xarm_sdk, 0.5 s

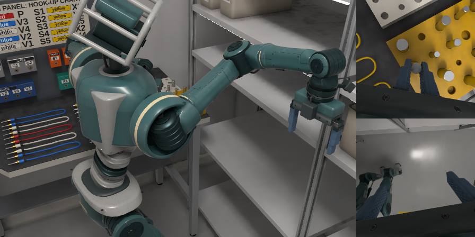R 317 -490 366, 0 0 -100, 0 -100 0, 110. L 374 362 80, 33 26 -91, 61 -79 0, 17. Base. Camera -423 -935 936, 49 68 -54, 81 -59 -1
right.set_servo_cartesian([317.4, -490.0, 365.5, 180.0, 0.0, 0.0])
right.set_gripper_position(850)
left.set_servo_cartesian([373.5, 362.1, 79.5, 179.8, -25.0, 38.0])
left.set_gripper_position(130)
base.move(0.0, 0.0, 0.0)

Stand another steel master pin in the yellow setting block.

right.set_servo_cartesian([317.2, -489.9, 365.2, 180.0, 0.0, 0.0])
left.set_servo_cartesian([373.4, 361.7, 61.8, 179.9, -25.0, 37.9])
left.set_gripper_position(238)
base.move(0.0, -0.1, 0.0)
